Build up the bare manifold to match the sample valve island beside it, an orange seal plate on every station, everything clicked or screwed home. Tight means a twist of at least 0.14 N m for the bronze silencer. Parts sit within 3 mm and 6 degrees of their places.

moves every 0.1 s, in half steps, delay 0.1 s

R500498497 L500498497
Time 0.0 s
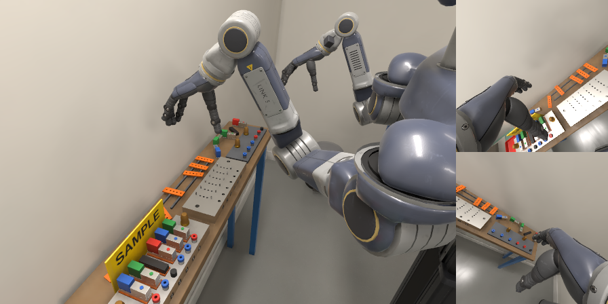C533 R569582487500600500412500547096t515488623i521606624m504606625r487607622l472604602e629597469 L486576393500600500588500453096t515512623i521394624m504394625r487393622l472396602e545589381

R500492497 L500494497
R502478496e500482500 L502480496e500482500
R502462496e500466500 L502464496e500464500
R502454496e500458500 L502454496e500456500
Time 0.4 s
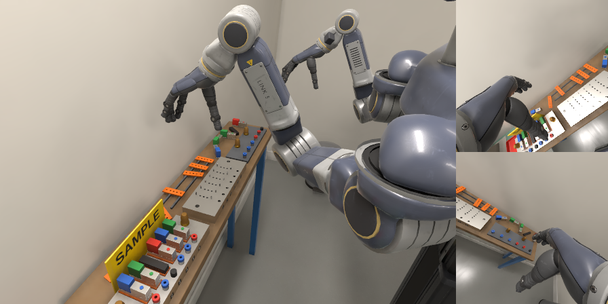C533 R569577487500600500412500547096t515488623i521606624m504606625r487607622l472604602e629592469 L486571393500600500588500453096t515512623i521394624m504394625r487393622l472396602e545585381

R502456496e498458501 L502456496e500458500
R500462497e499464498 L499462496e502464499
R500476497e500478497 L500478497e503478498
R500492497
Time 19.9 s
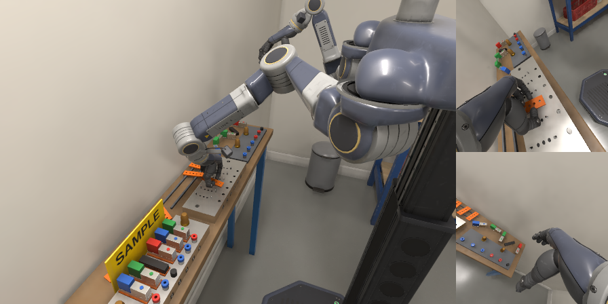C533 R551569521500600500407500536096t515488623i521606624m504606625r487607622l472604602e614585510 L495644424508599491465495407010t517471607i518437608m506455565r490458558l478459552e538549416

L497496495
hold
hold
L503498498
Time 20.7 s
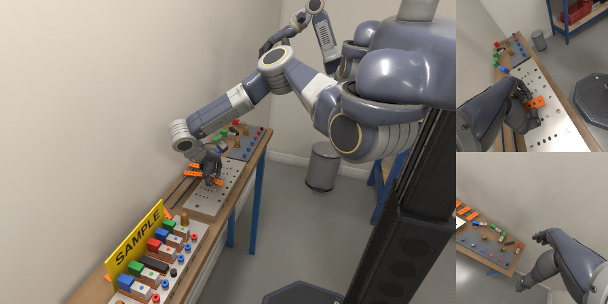C533 R551570521500600500407500536096t515488623i521606624m504606625r487607622l472604602e614585510 L495643424513598487464493407010t518471607i518437608m506455565r490458558l478459552e537550415

L499500498495494475500e459512484
L499504498496494481500
L501508497
L503508498502500499500
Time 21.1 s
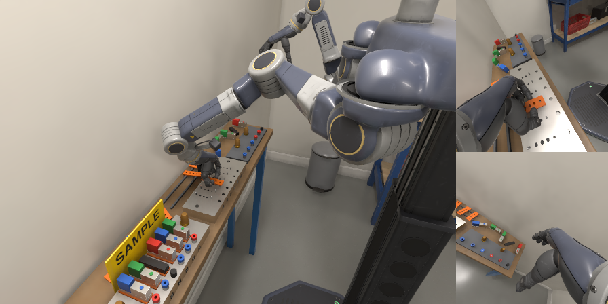C533 R551570521500600500407500536096t515488623i521606624m504606625r487607622l472604602e614585510 L495644424525596485466494406010t518471607i518437608m506455565r490458558l478459552e531552413

L503504498
hold
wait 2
L502502496t500498499i500502499
L502506496t499500500i500501500
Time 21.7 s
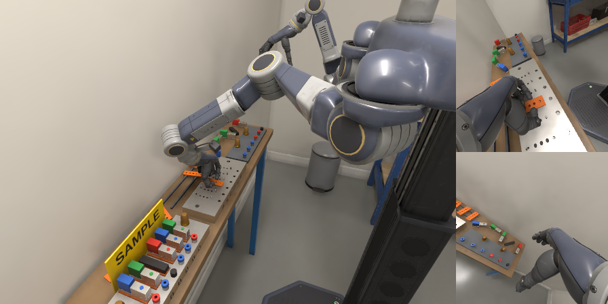C533 R551570521500600500407500536096t515488623i521606624m504606625r487607622l472604602e614585510 L495645424525596486466495406010t517471607i518437608m506455565r490458558l478459552e531553413

Lt500502500i500499500
L503502498t500503500i500497500
Lt500505500i499494500
L501500497i499494500m500501505r500501504l501502502
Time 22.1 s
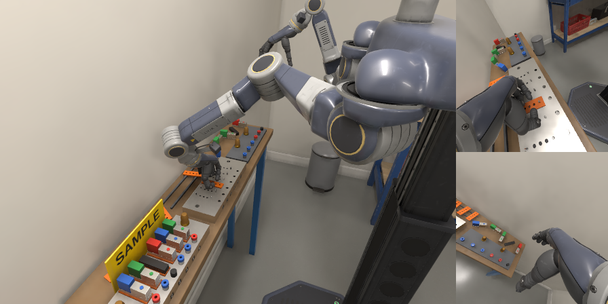C533 R551569521500600500407500536096t515488623i521606624m504606625r487607622l472604602e614585510 L495646424525596486466495406013t517474607i518435608m506455565r490458558l478459552e531554413

Lt500502499m500501507l501503503
Lm500501507l500501505
Lm500500504r500500502l500500504
Lm500500503r500500502
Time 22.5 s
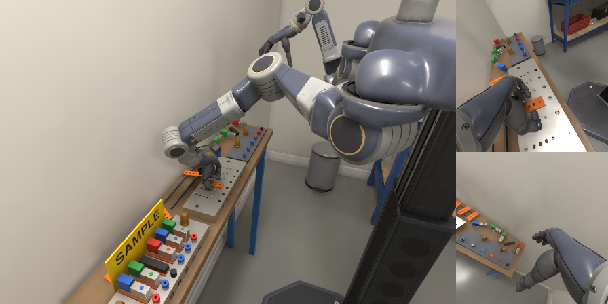C533 R551570521500600500407500536096t515488623i521606624m504606625r487607622l472604602e614585510 L495646424525596486466495406018t517476606i517430608m506457572r490459562l479461556e531554413

L501496497t499504500i499496499r500500502l500500502
L497482495501500502500t499506500i499494499r500500502l500500502
L490472490502500503500r500500502
L465478474506502510500r500500502
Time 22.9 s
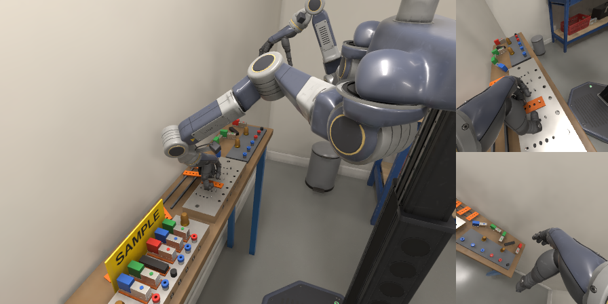C533 R551570521500600500407500536096t515488623i521606624m504606625r487607622l472604602e614585510 L494644423524596486466495406025t516481606i516425607m506457574r490459564l478461559e531552413

L439490457510504517500e464492481
L426496448512504521500
L423496445513504523500
L422498443513504523500
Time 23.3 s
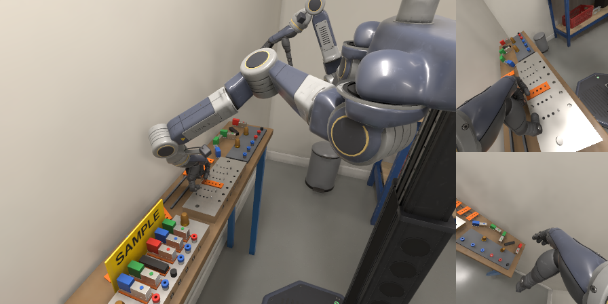C533 R551569521500600500407500536096t515488623i521606624m504606625r487607622l472604602e613585510 L480641415511599493464498407027t516482606i516424607m506457574r490459566l478461559e522552409

L423500445513506523500e447508464
L425502446513506523500e448510461
L428506451512504521500e448512458
L448520461509504516500e460520463
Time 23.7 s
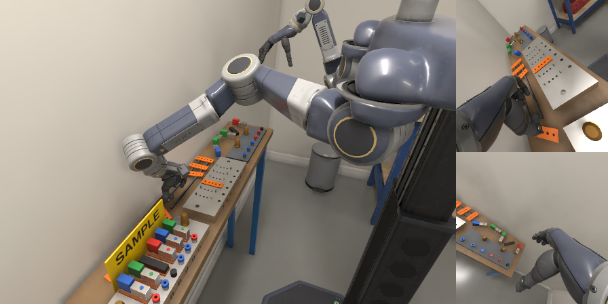C533 R551570521500600500407500536096t515488623i521606624m504606625r487607622l472604602e614585510 L462642404494600503460500408027t516482606i516424607m506457574r490459566l478461559e511554400

L469530474506502510500
L486530487
L497524495501500502500
L501514497
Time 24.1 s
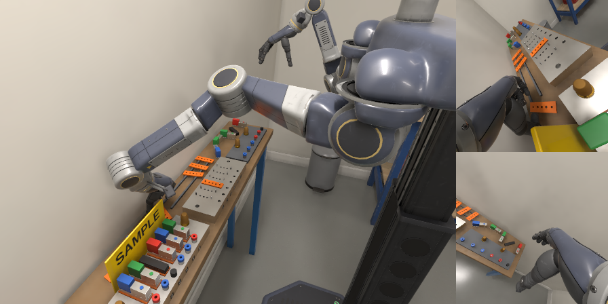C533 R551569521500600500407500536096t515488623i521606624m504606625r487607622l472604602e614585510 L456648399488599506459501409027t516482606i516424607m506457574r490459566l478461559e507559396

L501504497
hold
hold
L501512497
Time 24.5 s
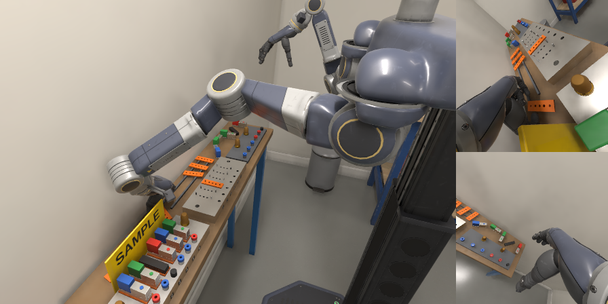C533 R551570521500600500407500536096t515488623i521606624m504606625r487607622l472604602e614585510 L455649399488599506459501409027t516482606i516424607m506457574r490459566l478461559e507559396

L499524498
L501526497
L501518497
L502508496
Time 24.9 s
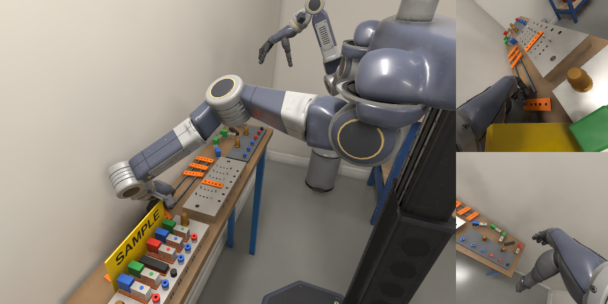C533 R551569521500600500407500536096t515488623i521606624m504606625r487607622l472604602e614585510 L455654399488599506459501409027t516482606i516424607m506457574r490459566l478461559e506563394

L502502496
hold
hold
Lt500496500i500504501
hold
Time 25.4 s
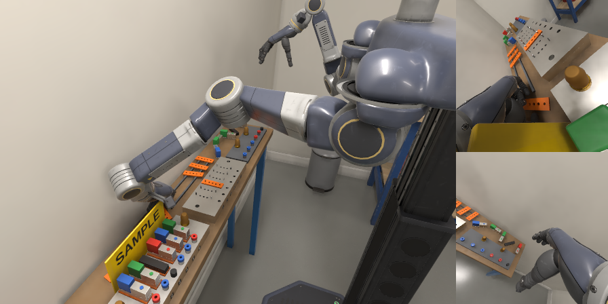C533 R551569521500600500407500536096t515488623i521606624m504606625r487607622l472604602e614585510 L455654399488599507459501409024t516480606i516426607m506457574r490459566l478461559e506563394

L501500497t501496500i501505500
Li501505500
Lt501498500i501505500
Li500504500
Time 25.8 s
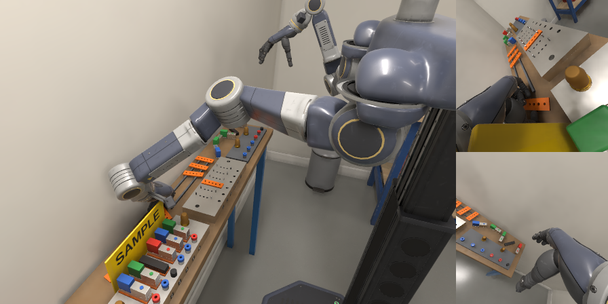C533 R551570521500600500407500536096t515488623i521606624m504606625r487607622l472604602e614585510 L455655399488599507459501409019t517477606i517431607m506457574r490459566l478461559e506563394

Lt499504500i500504501
Lt499504500i500504501
Li500504501
Li501505500
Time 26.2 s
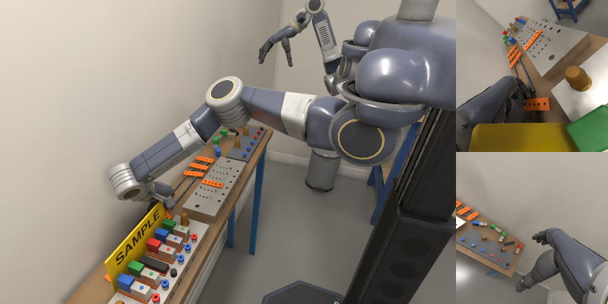C533 R551569521500600500407500536096t515488623i521606624m504606625r487607622l472604602e614585510 L455654399488599507459501409019t516480606i518435608m506457574r490459566l478461559e506563394

Li501505500
Li500505500
Li500504500
Li500504500
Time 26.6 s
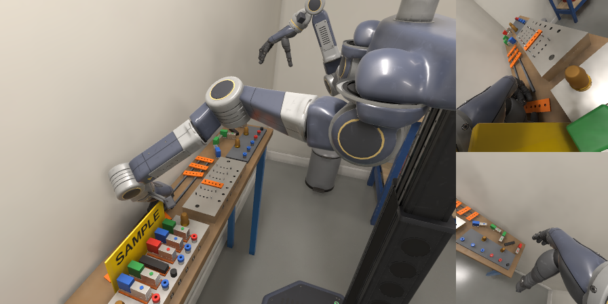C533 R551569521500600500407500536096t515488623i521606624m504606625r487607622l472604602e614585510 L455654399488599506459501409017t516481606i518441607m506457574r490459566l478461559e506563394

Li500504500
Li500504501
Li500504501
Lt500498500i500500499
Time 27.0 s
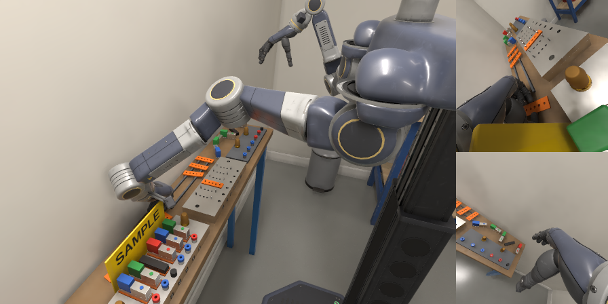C533 R551569521500600500407500536096t515488623i521606624m504606625r487607622l472604602e614585510 L455654399488599507459501409015t516481606i519445608m506457574r490459566l478461559e506563394

Lt500496499i500502498m500500498r500500498l501500498
Lt500496499m500500497r500500497
Li501503498m500500497l501500497
L502490499m500500497r500500497
